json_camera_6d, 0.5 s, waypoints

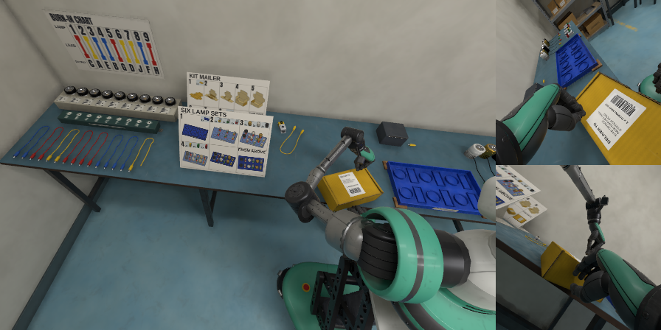R 441 209 982, -5 -26 96, 1 -97 -26, 15, tips 15 32 124, 21 62 125, 4 62 125, -12 62 122, -28 64 109. L 490 13 1018, -5 58 82, -100 -4 -3, 0, tips 12 -49 121, 21 -49 125, 3 -51 125, -12 -51 122, -28 -53 109. Base. Camera 1746, 5 -57 -82
{"right": {"position": [0.441, 0.209, 0.982], "rotation": [-0.999, 0.002, -0.053, 0.012, -0.966, -0.258], "gripper": 0.015, "thumb": [0.015, 0.032, 0.124], "index": [0.021, 0.062, 0.125], "middle": [0.004, 0.062, 0.125], "ring": [-0.012, 0.062, 0.122], "little": [-0.028, 0.064, 0.109]}, "left": {"position": [0.490, 0.013, 1.018], "rotation": [-0.013, 0.817, -0.576, -0.999, -0.040, -0.033], "gripper": 0.000, "thumb": [0.012, -0.049, 0.121], "index": [0.021, -0.049, 0.125], "middle": [0.003, -0.051, 0.125], "ring": [-0.012, -0.051, 0.122], "little": [-0.028, -0.053, 0.109]}, "base": [0.000, 0.000, 0.000]}

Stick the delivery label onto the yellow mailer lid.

{"right": {"position": [0.440, 0.192, 0.993], "rotation": [-0.999, -0.013, -0.038, 0.023, -0.966, -0.258], "gripper": 0.015, "thumb": [0.015, 0.032, 0.124], "index": [0.021, 0.062, 0.125], "middle": [0.004, 0.062, 0.125], "ring": [-0.013, 0.062, 0.122], "little": [-0.027, 0.064, 0.109]}, "left": {"position": [0.481, -0.012, 1.026], "rotation": [-0.020, 0.817, -0.577, -0.999, -0.045, -0.029], "gripper": 0.000, "thumb": [0.019, -0.070, 0.110], "index": [0.019, -0.034, 0.117], "middle": [0.005, -0.042, 0.121], "ring": [-0.012, -0.051, 0.122], "little": [-0.028, -0.053, 0.109]}, "base": [0.000, 0.000, 0.000]}
